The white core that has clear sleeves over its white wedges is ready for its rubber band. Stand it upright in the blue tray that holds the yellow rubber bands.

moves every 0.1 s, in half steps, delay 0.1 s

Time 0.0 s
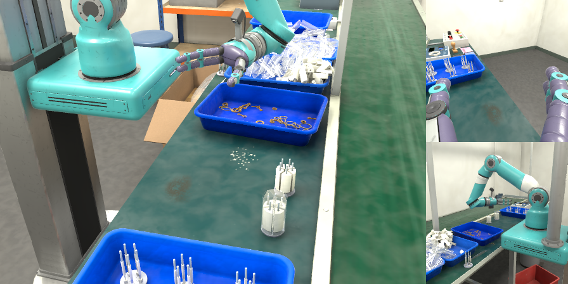C531 R496575435435507424424496565106t500437622i510562623m490562623e498515482

hold
R501500496496500493500
R504500493491500481500
R506500487483500464500
R509500482477502450500
R511502478473504436500
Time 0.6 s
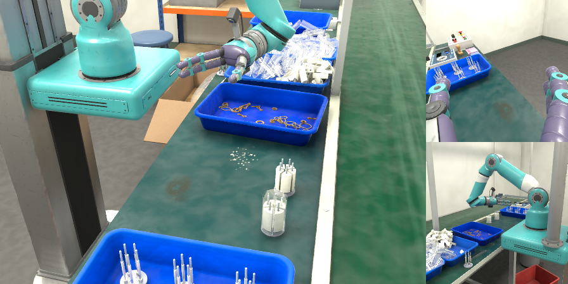C531 R497575433437512424425515565106t500437622i510562623m490562623e497513482

R512502474468508424500
R512502472464512417500
R515502471464516415500
R515502471467520413500
R513502470469522414500
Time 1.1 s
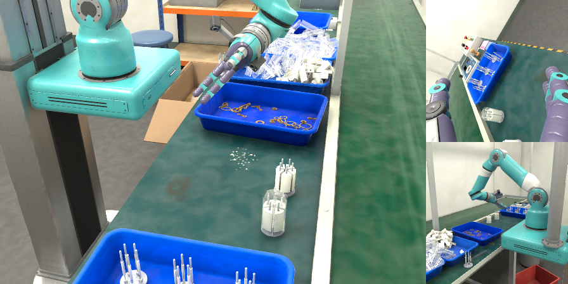C531 R500576426444531423466576556106t500437622i510562623m490562623e492507479

R513502470471526414500
R512502472473530415500
R512504472474534416500
R513504470476536416500t500501500i500499500m500499500
R513504470480540417500t500509500i500491500m500491500
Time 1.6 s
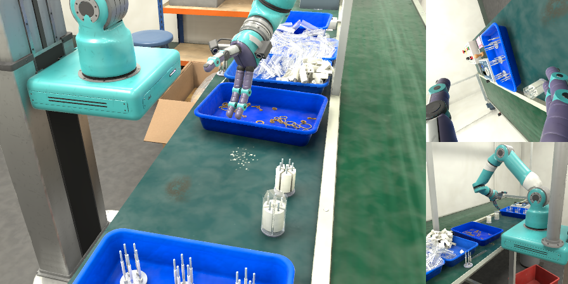C531 R504577418457552427551581528106t500437622i510562623m490562623e485501474

R512506472482544418500t500512500i500488500m500488500
R512506472484548418500t500511499i500489499m500489499
R512506472488550419500t500506500i500498500m500498500
R513506470489552422500t500506502i500495501m500495501
R511506470493554425500t500498500i500497500m500497500
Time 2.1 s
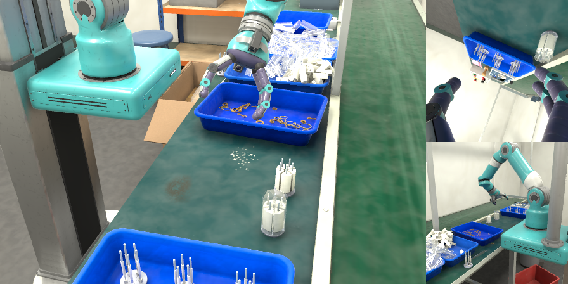C531 R508579410471569434595526485085t500451623i510550624m490550624e479498470

R510508472494558426500t500500499
R512508472496560426500t500501498
R512510472500562429500t500509500i500494500m500494500
R512510472505564433500t500520500i500485500m500485500
R510512472506566435500t500504501i500497500m500497500
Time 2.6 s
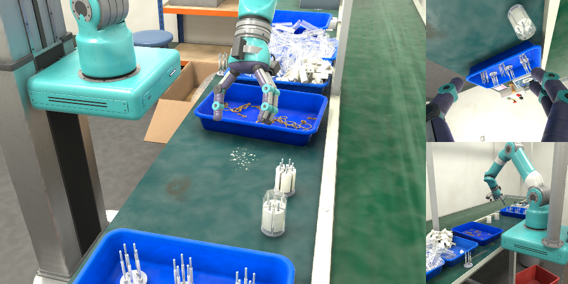C531 R511582404485581443575472440074t500455622i510544623m490544623e475497465

R510512472508568436500t500493500i500506500m500506500
R512514472511570439500t500489499
R512514474515572442500
R510516474519574443500
R510516474522574446500
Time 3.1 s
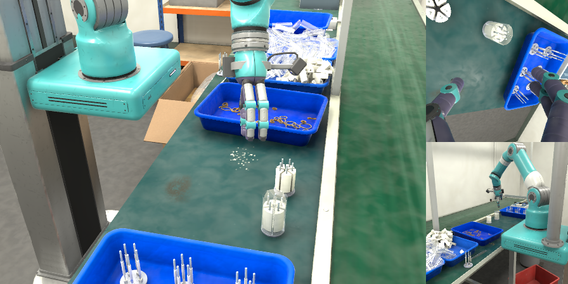C531 R514585397501590457502457410079t500453622i510546624m490546624e472498459

R509518476522570452500
R511520476522566459500
R511522478521558464500
R510524480518548472500
R507524483514538479500
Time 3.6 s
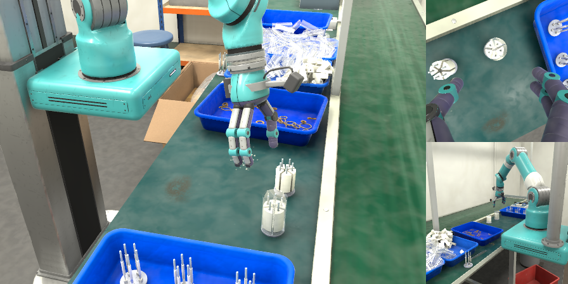C531 R517591391515594470438486423080t500452622i510547624m490547624e471503451

R506522485513530483500
R507522490510520488500
R504520493506512493500
R503512497
hold
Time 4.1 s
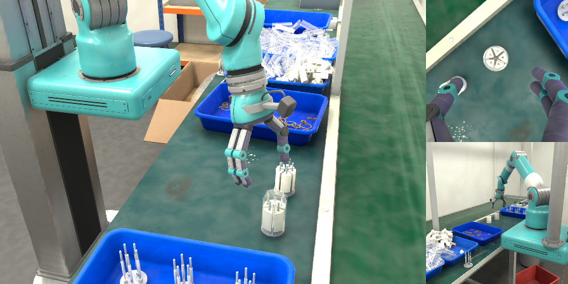C531 R519596388520595475422500437080t500452622i510547624m490547624e472508446

R500502500
hold
hold
R503514497
R507534490t500502500
R511552484t500507500i500492499m500492499
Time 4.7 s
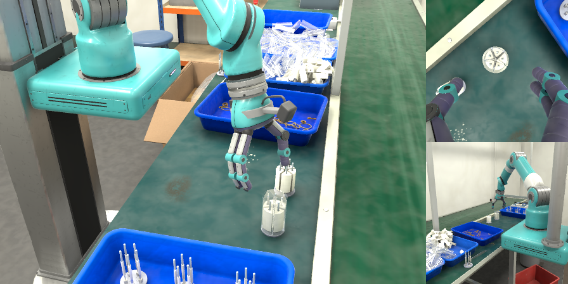C531 R519599387520595475422500437080t500453622i510547624m490547624e473509445

R511558482t500506500i500490499m500490499
R511556484i500496500m500496500
R510548486i500496500m500496500
R509538490
R506528493t500502500
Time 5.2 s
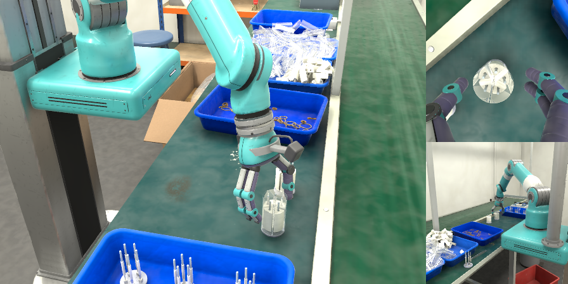C531 R522612383520595476422500437066t500458622i510539623m490539623e477519439

R504518495t500504500
Rt500502500i500498500m500498500
Rt500506500i500494500m500494500
Rt500501500i500498500m500498500
Rt500506500i500494500m500494500
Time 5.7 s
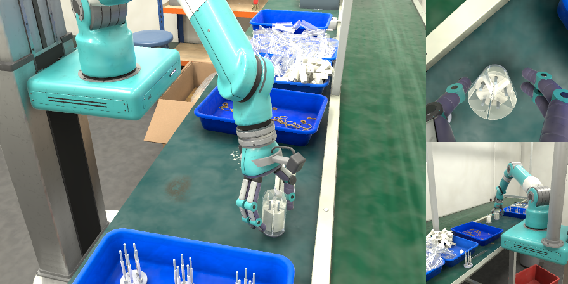C531 R523616382520595475422500437057t500463622i510534623m490534623e478523438

Rt500507500i500493500m500493500
Rt500512500i500488500m500488500
Rt500512500i500490500m500490500
Rt500504500i500497500m500497500
Rt500509498i500492499m500492499
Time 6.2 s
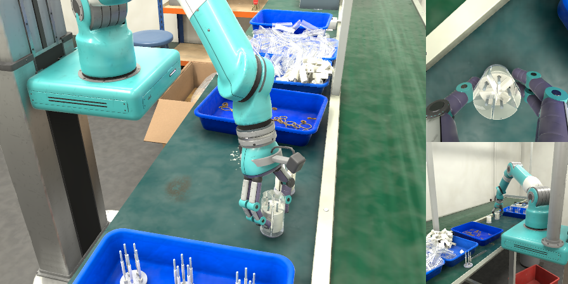C531 R523616382520595475422500437033t500475622i510523623m490523623e478523438

Rt500514496i500489497m500488497
Rt500513496
Rt500513496i500490497m500488497
Ri500491498
Rt500512497m500489497
Rt500511497i500492498m500490497
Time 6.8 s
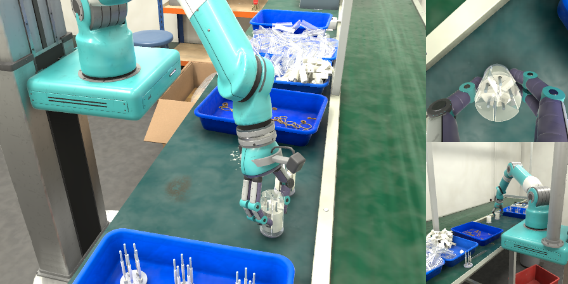C531 R523616382520595475422500437029t500478622i510520623m490521623e478523438

Ri500493498
Rt500510497m500491498
hold
R500492500
R501480502t500513496i500491498m500489497
R500462508m500488497
R499446516
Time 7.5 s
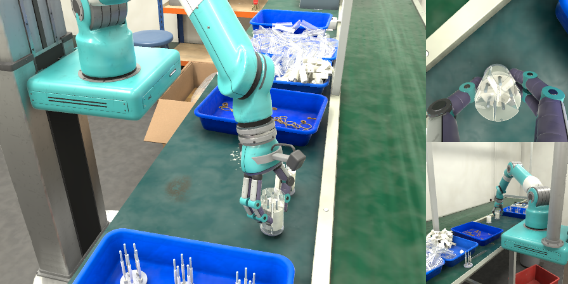C531 R523614382520595475422500437029t500478622i510520623m490521623e478522438

R499432533500496500500
R497426555500492500500i500491497
R494430577500490500500
R494442594500486500500
R495456605502484501500
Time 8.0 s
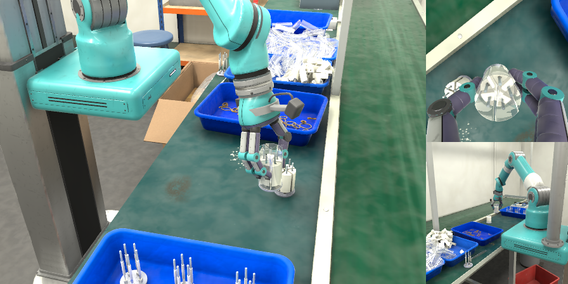C531 R522597394522594475425500433028t500478622i510519623m490521623e474506448

R495466611502482501500
R493476612502480501500
R492484614502478501500
R494490615502478501500
R494496615502476501500
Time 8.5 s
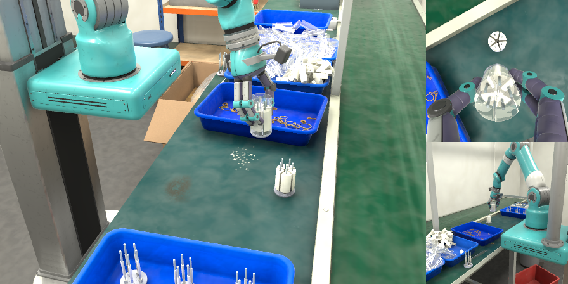C531 R520588425526594480439500421028t500478622i510519623m490521623e466490468

R494500615502472501500
R494504615502470501500
R494508615501470502500
R494512615502468501500
R494514608502468501500
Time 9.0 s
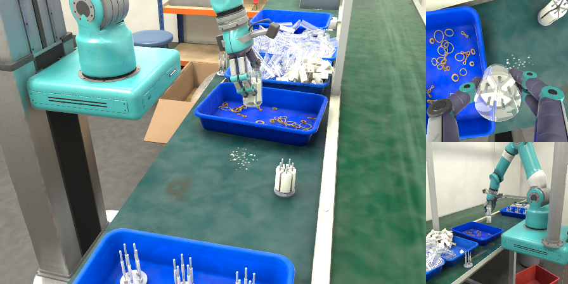C531 R519589452529595486458499409028t500478622i510519623m490521623e462486478

R494516598502468501500
R496518580502474501500
R496518563502478501500
R498514543502486501500
hold
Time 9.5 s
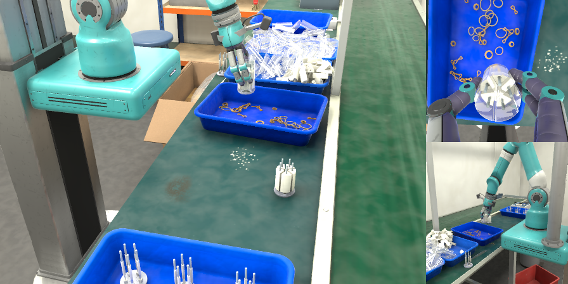C531 R517593476532595494483499401028t500478622i510519623m490521623e462486486

hold
hold
hold
Ri500492498
hold
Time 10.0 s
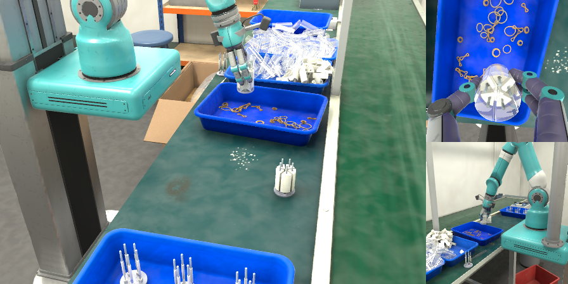C531 R517594477532595495484500401028t500478622i510519623m490521623e463486486

hold
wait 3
Rm500488496
hold
hold
hold
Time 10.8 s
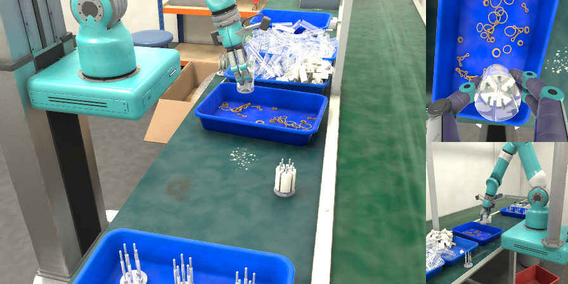C531 R517594477532595495484500401028t500478622i510519623m490521623e463486486

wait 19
R508504523500492500500
R514512544500484500500
R517528551500482500500
R516542546500484500500
R511550534500488500500
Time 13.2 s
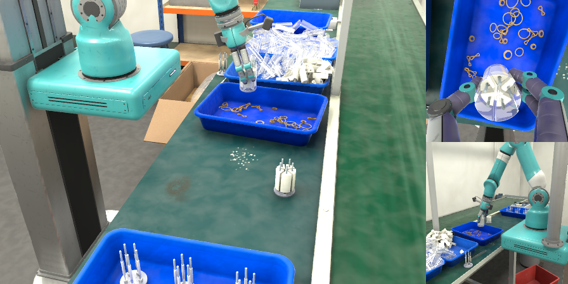C531 R520596484532595497493500400028t500478622i510519623m490521623e466487488

R506552523500492500500
R502550513
R502546509
R501538504500500500500
R499530502
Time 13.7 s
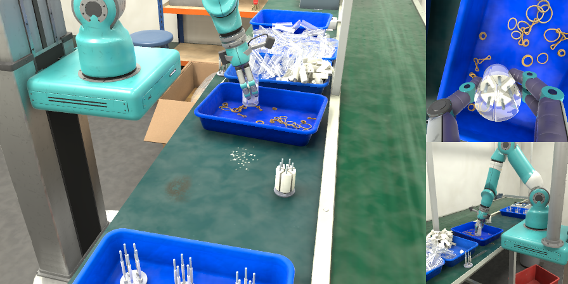C531 R522610490532595499499500400028t500478622i510519623m490521623e479494490

R500520500
R500514500
R500508500
hold
hold
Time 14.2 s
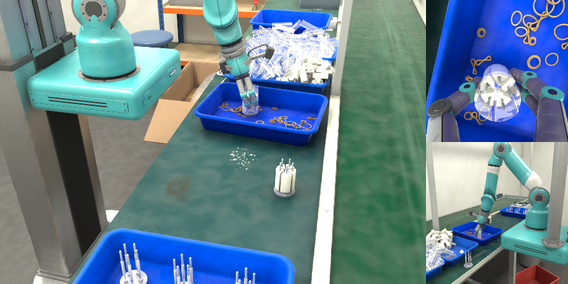C531 R522615490532595500499500400028t500478622i510519623m490521623e484498490

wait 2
Rt500512497m500490497
Rt500505499i500496499m500495499
Rt500499500i500501500m500501500
Rt500498500i500502500m500502500
Rt500498500i500503500m500503500
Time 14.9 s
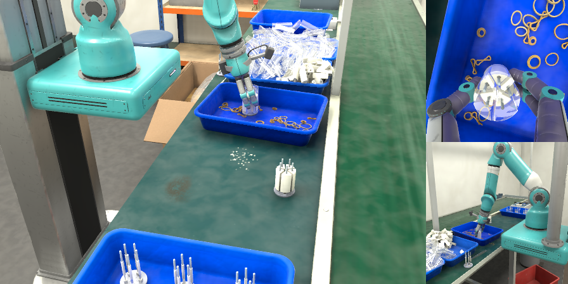C531 R522615490532595500499500400030t500476622i510520623m490522623e484498490

Rt500497500i500504500m500504500
Rt500491500i500511500m500509500
Rt500492500
hold
hold
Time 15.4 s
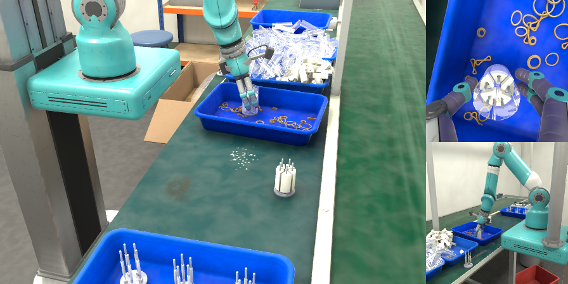C531 R522615490532595500499500400047t500468622i510529623m490530623e484498490

Ri500502500m500502500
R496486499t500493500i500508500m500508500
R488464499t500499500i500502500m500502500
R479436500t500492500i500509500m500508500
R477414500t500485500i500515500m500515500
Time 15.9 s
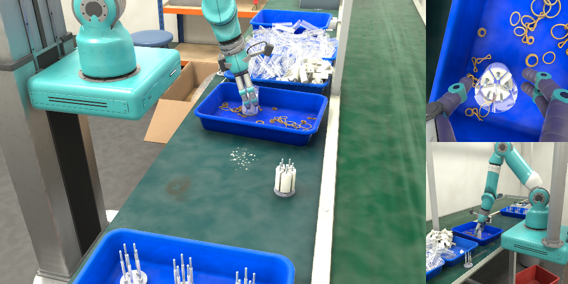C531 R521612490532595500499500400058t500463622i510536623m490536623e481496490

R477406500t500485500i500515500m500515500
R482408499
R485420500
R489434501t500498500
R494460500
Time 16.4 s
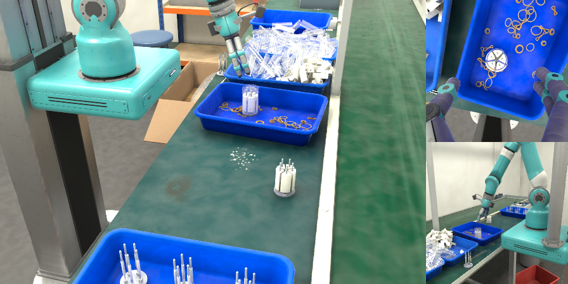C531 R515589490532595500499500400088t500448622i510551623m490551623e456483490

R498484499
R500496500500500500500
hold
R500500500
hold
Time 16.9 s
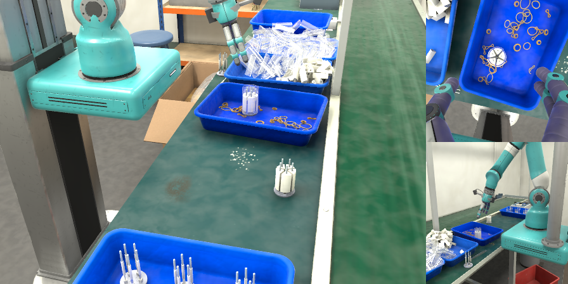C531 R514583490532595500499500400090t500447622i510551623m490551623e451482490

hold
hold
hold
hold
hold
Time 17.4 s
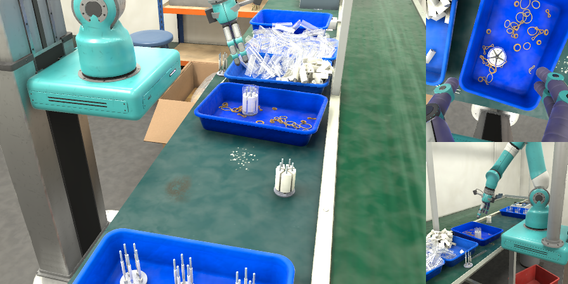C531 R514584490532595500499500400090t500447622i510551623m490551623e451482490

hold
hold
hold
hold
hold
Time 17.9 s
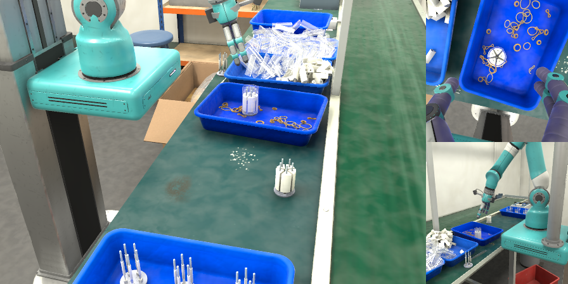C531 R514584490532595500499500400090t500447622i510551623m490551623e451482490

done
